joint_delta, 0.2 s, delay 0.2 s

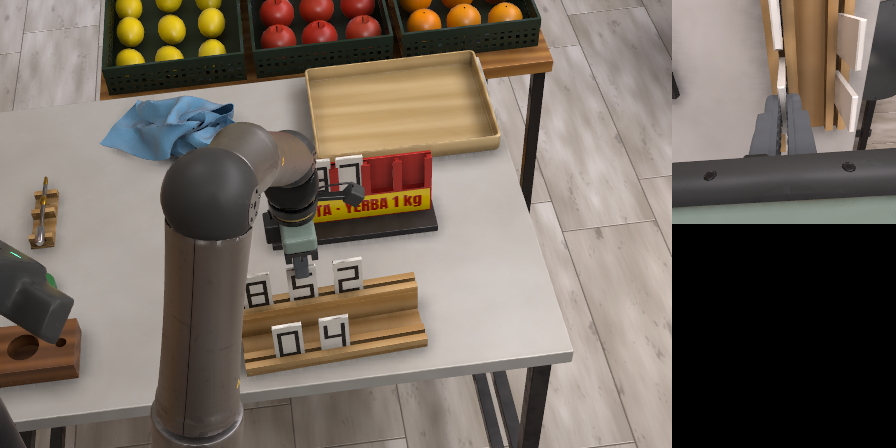R joints 41 14 20 121 -7 46 71, 415 -161 134, 0 0 -100, -100 -3 0, 5. Torso joints 469. Camera -630 -139 1356, 68 -5 -74, -13 -99 -6

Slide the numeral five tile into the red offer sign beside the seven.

R501491501495506514495495
